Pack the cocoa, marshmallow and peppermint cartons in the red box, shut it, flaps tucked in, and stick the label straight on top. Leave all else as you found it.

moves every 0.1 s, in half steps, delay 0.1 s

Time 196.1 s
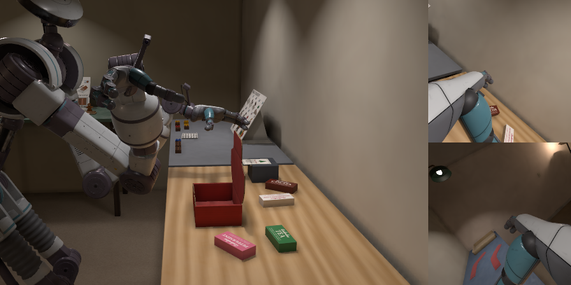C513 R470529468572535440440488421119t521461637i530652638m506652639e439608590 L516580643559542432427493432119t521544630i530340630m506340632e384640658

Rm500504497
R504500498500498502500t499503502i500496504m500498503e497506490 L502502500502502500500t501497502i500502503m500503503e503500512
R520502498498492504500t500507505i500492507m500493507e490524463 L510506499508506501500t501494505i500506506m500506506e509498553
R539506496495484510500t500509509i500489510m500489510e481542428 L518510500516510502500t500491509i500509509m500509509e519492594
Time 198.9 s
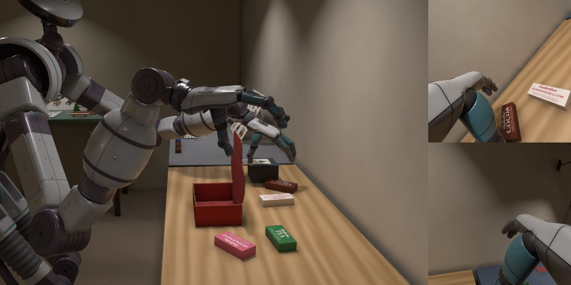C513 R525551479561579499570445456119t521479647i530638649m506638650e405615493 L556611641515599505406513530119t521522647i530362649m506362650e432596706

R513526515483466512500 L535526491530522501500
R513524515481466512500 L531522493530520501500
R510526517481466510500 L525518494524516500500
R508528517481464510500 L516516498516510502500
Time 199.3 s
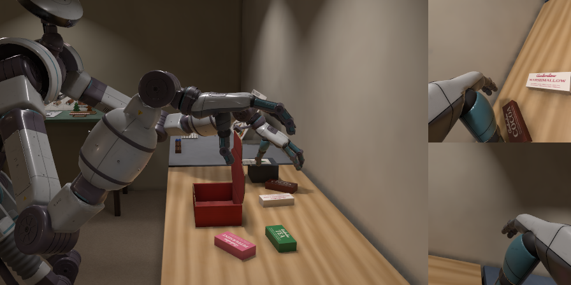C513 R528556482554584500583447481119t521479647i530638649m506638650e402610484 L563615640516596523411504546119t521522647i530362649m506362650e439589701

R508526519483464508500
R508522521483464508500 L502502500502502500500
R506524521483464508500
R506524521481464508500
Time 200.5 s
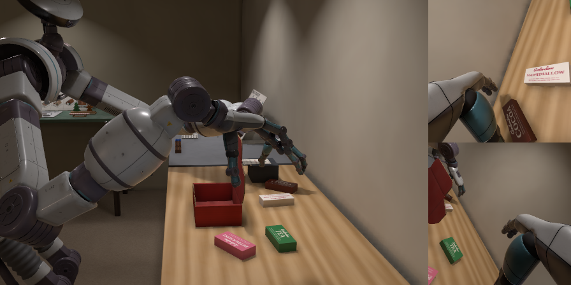C513 R530572494540592499575467557119t521479647i530638649m506638650e400595469 L565617640517594530413499550119t521522647i530362649m506362650e441587699

hold
R500498500
R500500502
R501508510496490500500 L502518504
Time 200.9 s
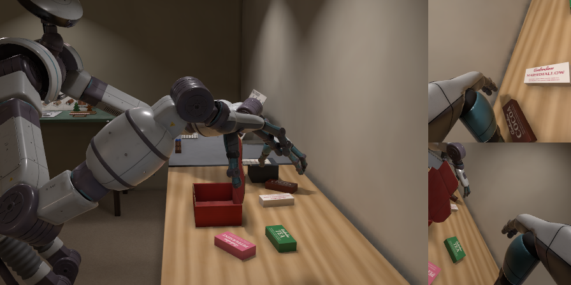C513 R530573495539592500572469562119t521479647i530638649m506638650e400594469 L565617640517594530413499550119t521522647i530362649m506362650e441587699

R500520520490476501500 L503542510
R499530526486466503500 L505564515
R497532528486462503500 L505570515498500498500e485520505
R495534528486462503500 L503564510
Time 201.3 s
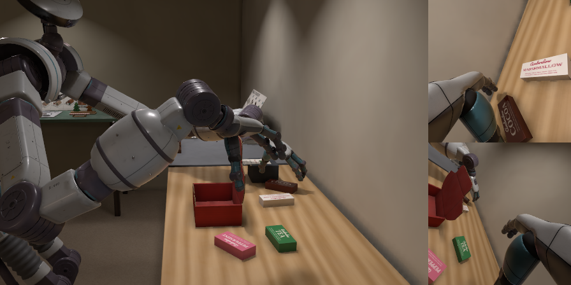C513 R530577499539592500561475575119t521479647i530638649m506638650e401593468 L566626642516594530413499550119t521522647i530362649m506362650e440589699

R495532528488462501500 L501552506500500498500
R493534527488462501500 L500534502
R492536523488462501500
R492538521488462501500 L500502500
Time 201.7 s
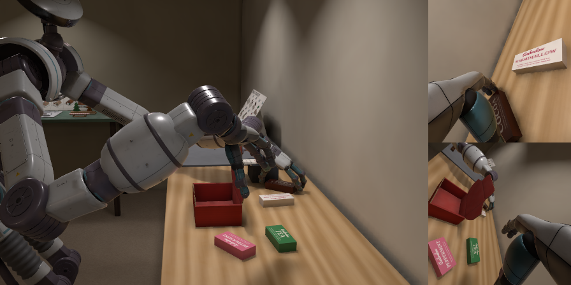C513 R529584505538592501539483591119t521479647i530638649m506638650e404591468 L566635643517594529413500550119t521522647i530362649m506362650e438592699

R490536521490462501500
R490538521490462499500
R490538521490462499500
R488540521490462499500
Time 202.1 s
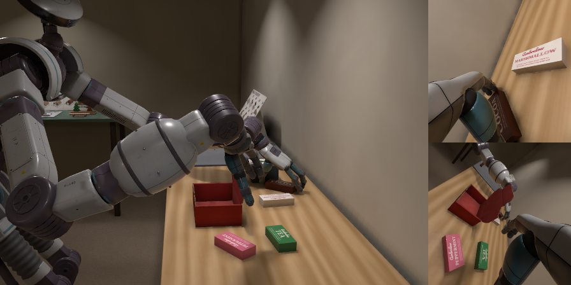C513 R527591509539592504513490599119t521479647i530638649m506638650e407590469 L566635643517594530413500550119t521522647i530362649m506362650e438592699

R486540521492460499500
R482542518494460499500
R483542514494460497500
R481542510496462498500
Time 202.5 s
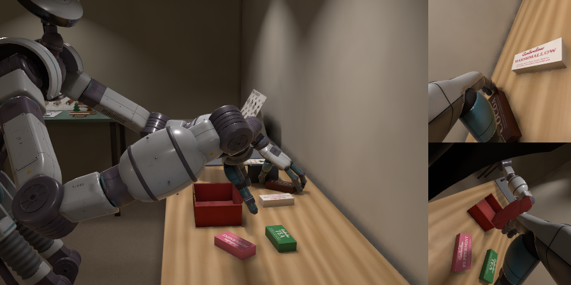C513 R523600514538592510485495599119t521479647i530638649m506638650e409591471 L566635643517594529413500550119t521522647i530362649m506362650e438592699

R479542508498460496500
R475544506498460496500
R474546503498460496500
R474544503498462498500e502500500
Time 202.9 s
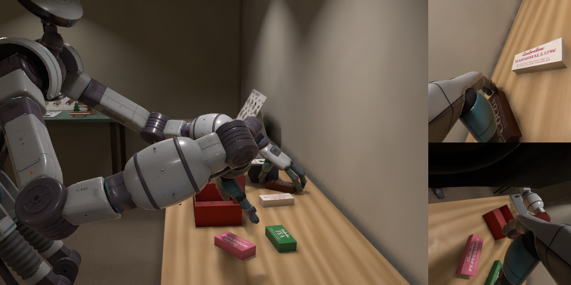C513 R519608516537591519458498591119t521479647i530638649m506638650e410592472 L566635643517594529413500550119t521522647i530362649m506362650e438592699

R476544504500462498500e501486490
R480536502500468498500e501482486
R484528500500476498500
R490516501498486498500
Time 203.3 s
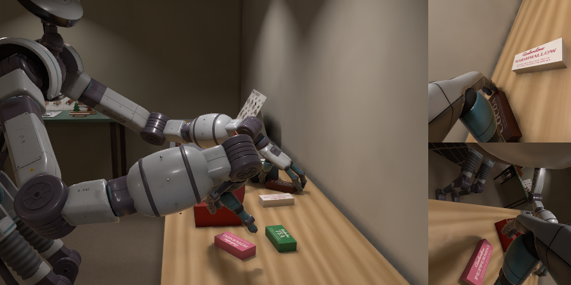C513 R515616517534590527439499579119t521479647i530638649m506638650e410590471 L566635643517594529413500550119t521522647i530362649m506362650e438593699

R496506502500494500500
hold
hold
R507524507498500500500 Lt500499501i500501501m500501501
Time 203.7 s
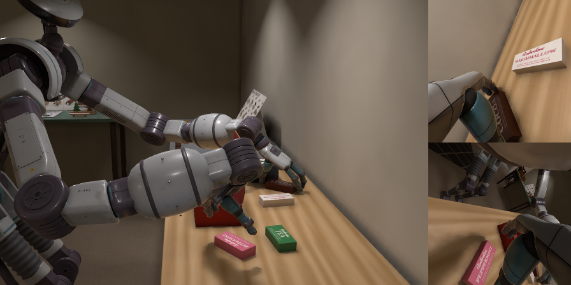C513 R513618517533590529434499575119t521479647i530638649m506638650e410590471 L566635643517594529413500550119t521522647i530362649m506362650e438593699

R513550511 Lt500495503i500505503m500505503
R515568516 Lt500492504i500508504m500508504
R513568511 Lt500489505i500511505m500511504
R507560509 Lt500489504i500511503m500511502
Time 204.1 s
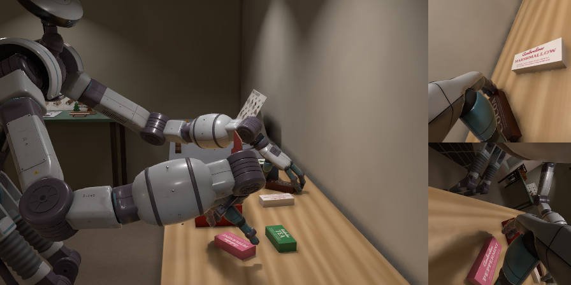C513 R515626519533590529434500575119t521478647i530638649m506638650e411593474 L566635643517594529413500550119t521519650i530366651m506366653e438593699

R502548502 Lt500490502m500511500
R500526502 Lt500498501i500499500m500499500
L500496500t500492502i500501501m500499500
L500474498t500486503i500507502m500501501
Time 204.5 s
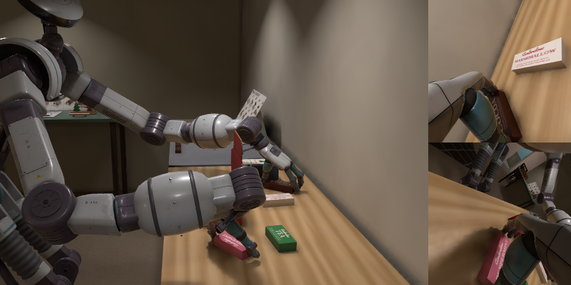C513 R516636520533590529434500575119t521478647i530638649m506638650e411596476 L566635643517594529413500550118t521512652i530371654m506375654e438593699

L500450498t500484504i500513504m500504501
L500424500t500480504i499516504m500508500
L496412502t501479505
L483408506500502500500i499513503
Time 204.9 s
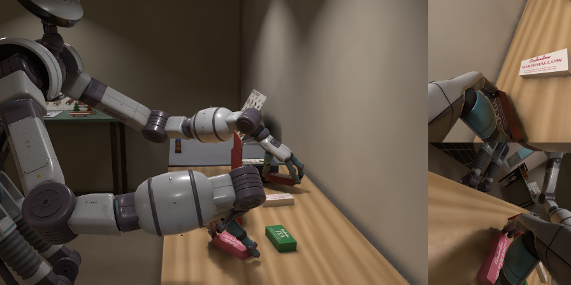C513 R516635520533590529434500575119t521478647i530638649m506638650e411596476 L566625643518594529413501550116t521512652i530373655m506377655e439590700

R500500500 L467416513500506502500
L433446528500514502500e471496568
L408474537500520502500e447512589
L389496543500522502500e430522600
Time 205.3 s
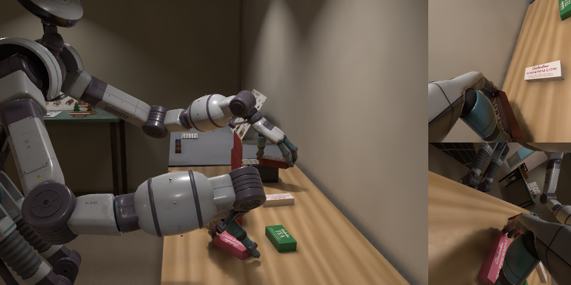C513 R516636519533590529434500575119t521478647i530638649m506638650e411596476 L557610646520594528417501556116t521511653i530373655m506377655e438587707

L387500541500522502500e427520593
L388500537500524502500
L387502529500524502500
L386502519500524504500
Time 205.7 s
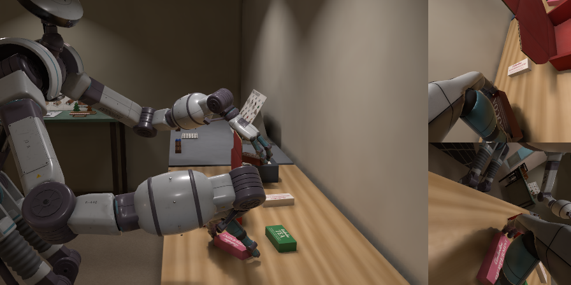C513 R516635520533590529434500575119t521478647i530638649m506638650e411596476 L535610654525594525427501568116t521511653i530374655m506377655e423591726

L385502509500524504500
L384502499500524504500
L385504485500524504500
L396500458500526502500
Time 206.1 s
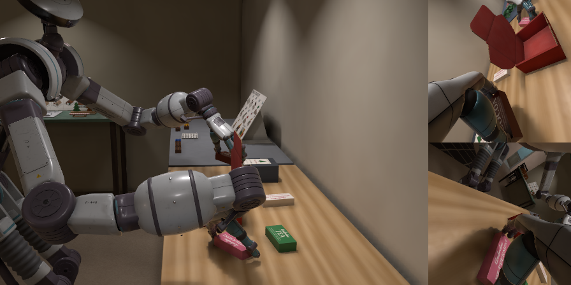C513 R516635520533590529434500575119t521478647i530638649m506638650e411596476 L512610655528594521439500580115t521511653i530374655m506377655e409592740

L414498431500530502500
L449500407500530504500
L485502392500528504500
L512502381500526504500
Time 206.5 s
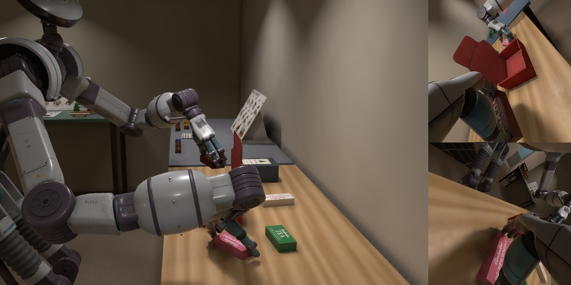C513 R516635520533590529434500575119t521478647i530638649m506638650e411596476 L498610641531594515456500590115t521511653i530374655m506377655e405594742

L522502380500524502500
L524496384498524500500
L519496385498524500500e564498424
L519496387498524500500
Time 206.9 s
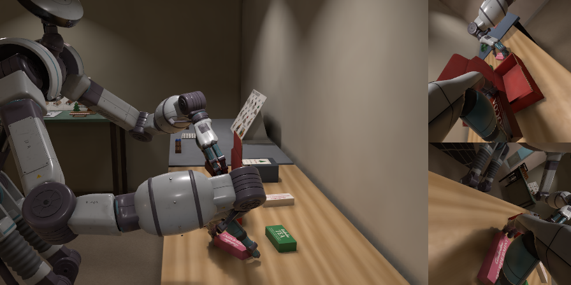C513 R516636520533590528434500575119t521478647i530638649m506638650e411596476 L502610617533594510472500596115t521511653i530374655m506377655e419596726

L521498388500522500500
L521508390500520500500t500481504i499511503m500507501
L522512398498516500500
L520518422498510500500
